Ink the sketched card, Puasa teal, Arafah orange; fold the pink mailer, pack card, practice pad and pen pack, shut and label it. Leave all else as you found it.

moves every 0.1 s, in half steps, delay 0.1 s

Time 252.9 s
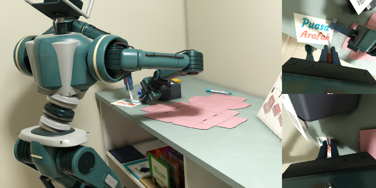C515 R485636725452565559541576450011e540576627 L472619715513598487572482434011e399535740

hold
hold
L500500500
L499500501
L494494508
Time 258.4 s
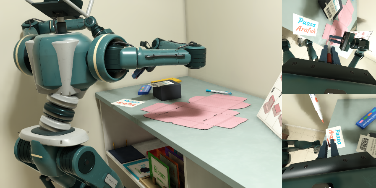C515 R478601713441570540558503581011e542568623 L461580726558571461559430460011e354541746

R493484510504494496500
hold
hold
hold
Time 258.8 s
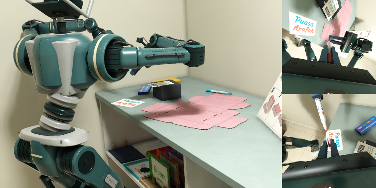C515 R477599715441570539555499583011e541567625 L461580726559570460558429461011e354541746

L501500499
L504500496
L507504493
L506506492
L507508493
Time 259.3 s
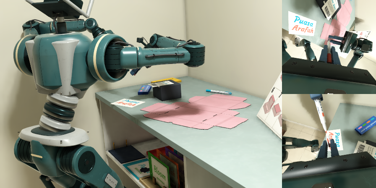C515 R477599715441570539555500583011e541567625 L463581725559570460559429461011e355541746

L509510495
L510512496
L509510495
L509510495
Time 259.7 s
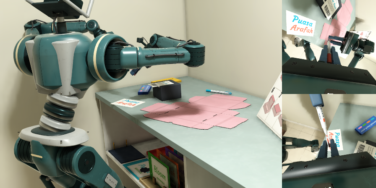C515 R477599715441570539555500583011e541567625 L464583724559570460559429461011e357541747

L509510495
L507508496
L504506496
L504504496
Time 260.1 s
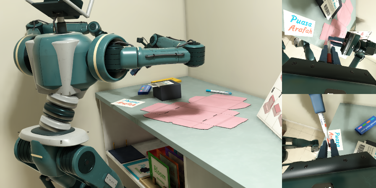C515 R477599715441570539555500583011e541567625 L466585723559570460559429461011e359542747

L504504496
L504504499
L504504499
L504504499
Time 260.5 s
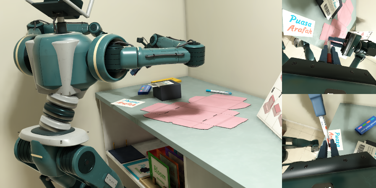C515 R477599715441570539555500583011e541567625 L467586722559570460559429461011e360542747

L503504497
L503502497
L503502497
hold
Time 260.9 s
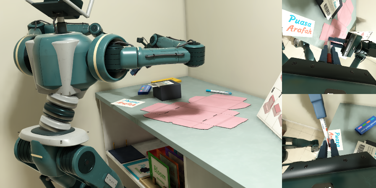C515 R477599715441570539555500583011e541567625 L468586721559570460559429461011e360542747

hold
L501502499
L503504497
L504506496e506494497
Re500492503 L507506496
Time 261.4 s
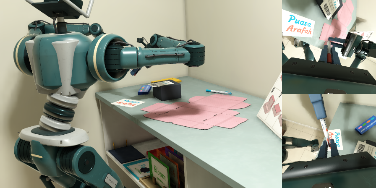C515 R477599714441571539555500583011e541567625 L468587721559570460559429461011e361541747

L507506496
L506506494
hold
hold
hold
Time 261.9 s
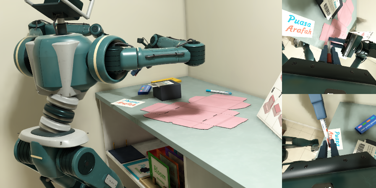C515 R477599714441571539555500583011e541566624 L468587721559570460559429461011e361541747

hold
L504504496
L500502497
L499500499
L499498499
L497498500
L496496501
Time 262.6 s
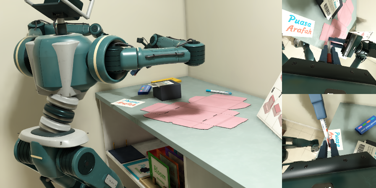C515 R477599714441570539555500584011e541566625 L468587721559570461559429461011e360542747

L496496501
L497496503
L497496503
hold
hold
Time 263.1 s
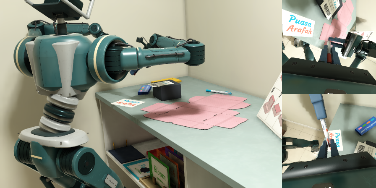C515 R476599715441570540555499584011e541566625 L467586722559570460559429461011e360542747

L500498500
L500500500500500500520
L500500500
hold
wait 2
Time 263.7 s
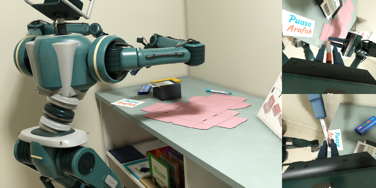C515 R477599715441570539555500583011e541566625 L467586722559570460558429461031e360542747

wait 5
L494492503
L487484510
L478476515
L474470519
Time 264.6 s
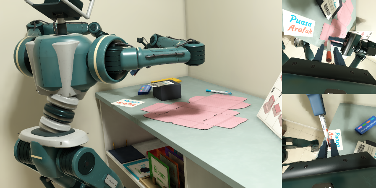C515 R477599715441570539555500583011e541566625 L465584723559570460559429461031e357542746

L471466522
L470464520e472490491
L470464518
L473468515
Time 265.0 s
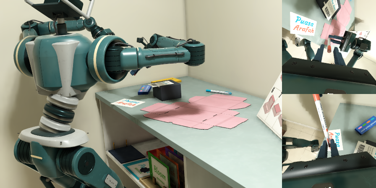C515 R477599715441570539555500583011e541566625 L459576727559570460558429461031e350540744

L477474514
L484480510
L493488507
hold
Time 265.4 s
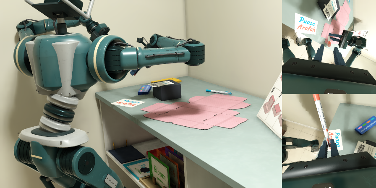C515 R477599715441570539555500583011e541566625 L454571730559570460558429461031e347540744

L500500500
hold
R501502499
R516512490
R532524478
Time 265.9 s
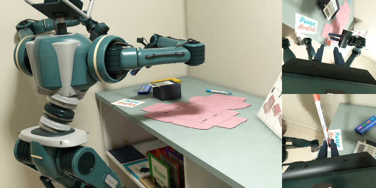C515 R478600714441570539555500583011e542567623 L454571730559570460558429461031e347540744

R545528454497502497500
R554526435493506493500
R556520419489508491500
R553514414488510490500
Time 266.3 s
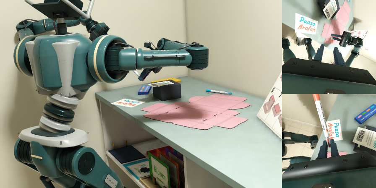C515 R489605701445574539559501581011e543568608 L454571730559570460558429461031e347540744

R552508412488510490500
R550502411488510490500e487480411
R549502409485510490500
R550502411485510490500
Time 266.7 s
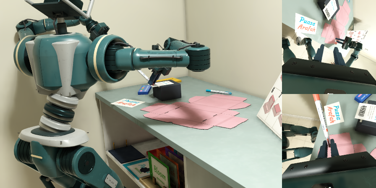C515 R500607681455582535565503576011e540564587 L454571730559570460558429461031e347540744

R550504414488510490500
R550504414488510490500
R550502414486510488500
R552502412486510488500
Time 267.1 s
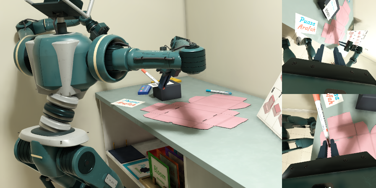C515 R510607664463587532571505570011e534563573 L454571730559570460558429461031e347540744

R552502409488510490500
R549504409487510493500e451500434
R549504412487510493500e450504442
R552506415488510490500
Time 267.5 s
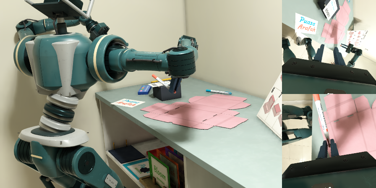C515 R522608642473593525577506563011e521562555 L454571730559570460558429461031e347540744

R553510414488508490500
R552512412489508491500
R550512414490508493500
R549512412490508493500e454498466
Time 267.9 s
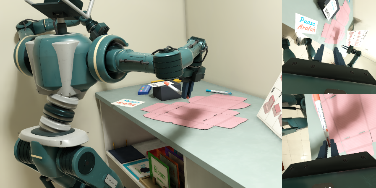C515 R534611623480596519581505558011e510560545 L454571730559570460558429461031e347540744

R547512413489508491500e457498472
R549512412490508490500e461498476
R549512412490508493500
R552512412492508494500
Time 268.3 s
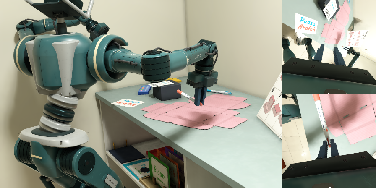C515 R545613603487598514585504552011e501560540 L454570730559570460558429461031e347539744

R549514412492506494500
R547514413493506493500
R549514412493506493500e486502494
R553514411492506491500e490504496
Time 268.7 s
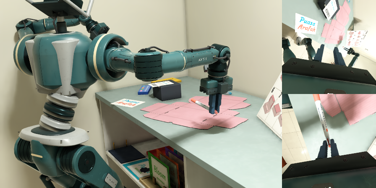C515 R555616584492599509588503548011e497559538 L454571730559570460558429461031e347540744

R552514412490506493500e500502500
R549516415492506494500
R544518416492506494500
R540520418493506493500
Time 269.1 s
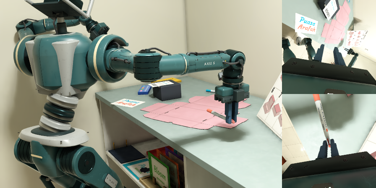C515 R566620564496600503590502544011e497559538 L454571730559570460558429461031e347540744

R531528434494504494500
R524534452496504496500
R516538471
R510542482
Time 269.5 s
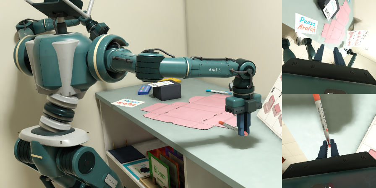C515 R571627553499600500591501541011e499560539 L454571730559570460558429461031e347540744

R509542489
R506540492
R504530496
R501520499
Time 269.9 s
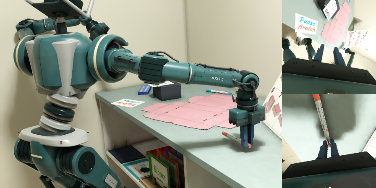C515 R573636551499600500591500541011e501562540 L454571730559570460558429461031e347540744

R500512500
R499510501
R501508501
R501506501
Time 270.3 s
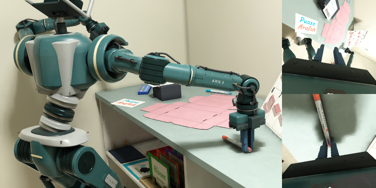C515 R573638551500600500591500541011e502563540 L454571730559570460558429461031e347540744

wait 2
R500500500
hold
R500500500500500500515
R500500500500500500512
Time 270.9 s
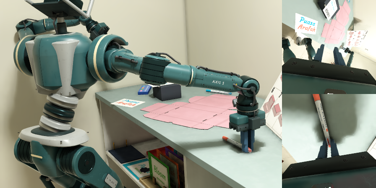C515 R573639551500600500591500541012e502563540 L454571730559570460558429461031e347540744

hold
hold
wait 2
R500482500e494502497
R499466501
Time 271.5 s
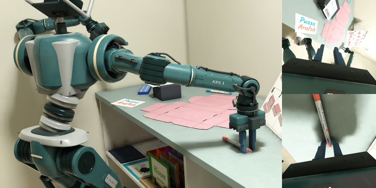C515 R573638551499600500591500541023e502563540 L454571730559570460559429461031e347540744

R497458500 L500500500
R499458501
R501458501
R500462500
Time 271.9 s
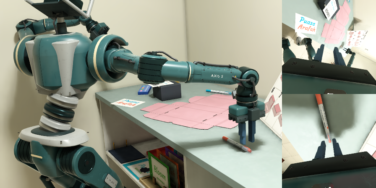C515 R573629551500600500591500541023e500561539 L454571730559570460558429461031e347540744

R500476500
R500492500
hold
hold
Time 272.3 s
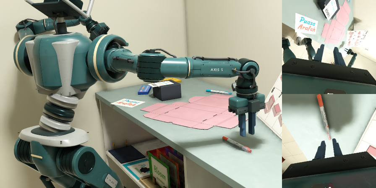C515 R573625551500600500591500541023e500560539 L454571730559570460559429461031e347540744

R501500501
R503500506 B500499499
R501500510500498500500 B500499497
R502502514 B499498495
R504500518500498500500 B499497493
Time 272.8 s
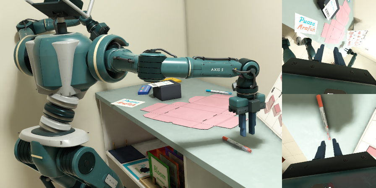C515 R573625552500600500591500541023e500560539 L455571730559570460558429461031e349540744

R504500524500496500500 B499497492
R505500528500496500500 B499496491
R506500533500496500500 B498495489
R508500537500494500500 B498495487
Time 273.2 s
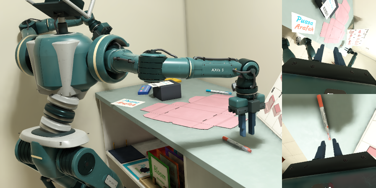C515 R573624552500600500591500541023e501560536 L459571727558570458557429459031e353540744

R509500541500494500500 B498495486
R509500547500494500500 B498494485
R507500548500494500500e517508509 B498493484
R510500551500492500500 B498493482
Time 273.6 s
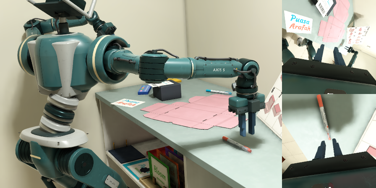C515 R573625552500600500591500541023e502560531 L465571723556570456555429457031e360540744

R510500554500492500500 B498493481
R510500557500492500500 B497492480
R511500561500492500500 B497491480
R513500563501492501500 B497491479
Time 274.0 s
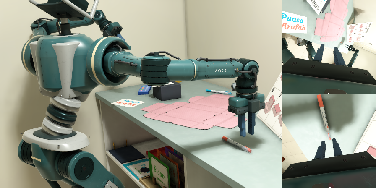C515 R573625551500600499591501541023e503561526 L472571717553570453553429454031e369540744

R511500564501492501500 B497491478
R511500567500490500500 B497491477
R511500567501490499500 B497491477
R512500568501490499500 B497491476
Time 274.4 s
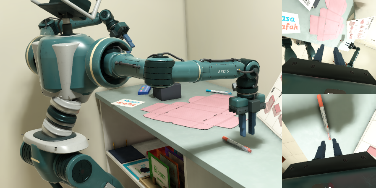C515 R573625552499600500591501541023e505561521 L479571710550570450550429451031e377540744

R512500571500490500500 B497490476
R512500571500492500500 B497490476
R512502571500492500500 B497490476
R511500570500490500500 B497490476
